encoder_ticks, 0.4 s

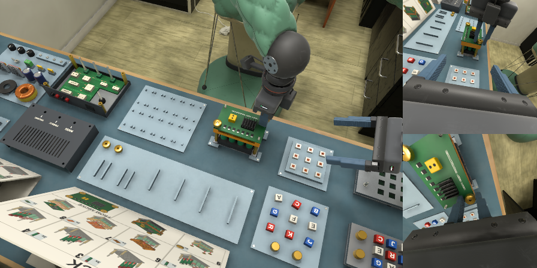R joints 137 -7 -135 94 -31 53 159, 693 212 94, 0 0 -100, -99 17 0, 26. L joints 77 73 -71 101 148 -68 108, 728 373 136, 0 -91 -41, -100 0 0, 96. Torso joints 459. Base. Camera 1134 222 698, -47 -21 -86, -38 93 -1
3610,1967,516,3113,1690,2656,3860,26,2926,2879,1236,3195,3732,1269,3277,96,459,0,0,2048

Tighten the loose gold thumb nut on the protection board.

3568,2012,578,3111,1599,2703,3595,26,2926,2878,1236,3195,3731,1269,3277,96,459,0,0,2048
